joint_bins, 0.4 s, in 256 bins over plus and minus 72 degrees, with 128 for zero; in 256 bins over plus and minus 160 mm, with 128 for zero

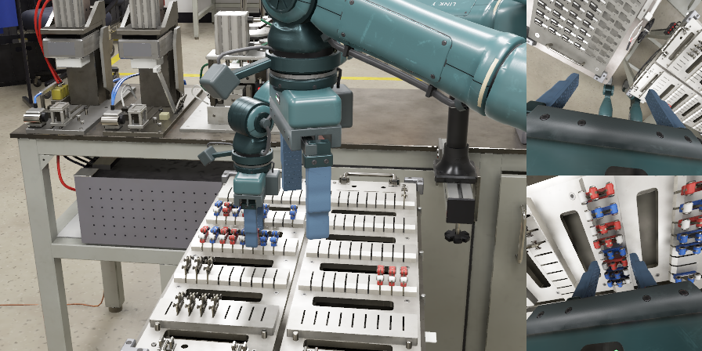R joints 90 51 -118 79 -84 62 45, 506 -356 833, 0 0 -100, -32 -95 0, 50. L joints 100 31 -81 77 -84 106 -133, 530 174 1118, 0 0 -100, 0 -100 0, 110. Torso joints 413. Base. Camera 681 889 1432, -14 -92 -37, -99 16 -2

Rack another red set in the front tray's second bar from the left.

128 128 128 128 128 128 128 0 128 128 128 128 128 128 128 255 128 128 128 128
